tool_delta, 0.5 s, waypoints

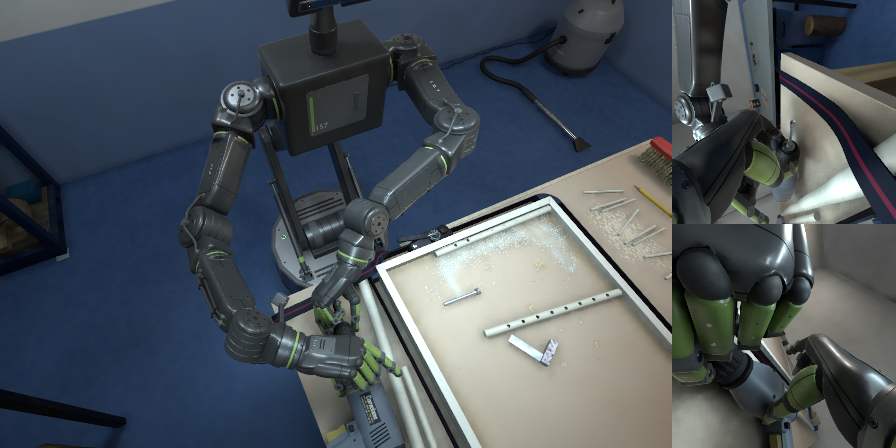R 49 723 127, 53 73 -43, 85 -50 19, 66, tips 14 -8 124, 15 103 125, 6 43 74, -10 40 66, -21 39 59. L 8 757 225, 30 63 -71, 95 -11 31, 18, tips 17 -25 124, 14 -71 125, 6 -45 63, -10 -43 56, -22 -42 51. Camera 1743, -1 85 52, 100 1 0

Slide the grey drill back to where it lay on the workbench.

R503503503498501500485t506512503i500500500m500500500r500500500l500500500 L501500500500500500485t504458481i508542481m500501500r500500500l500500500
